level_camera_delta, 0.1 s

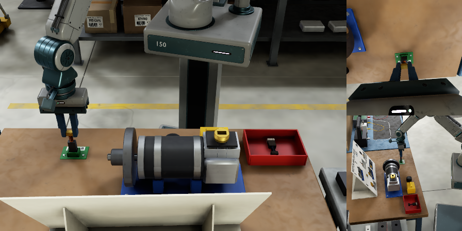R -264 659 819, 0 100 0, -100 0 0, 18. Camera 741, 0 60 80, 100 0 0

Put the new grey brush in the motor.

R499466500500500500482
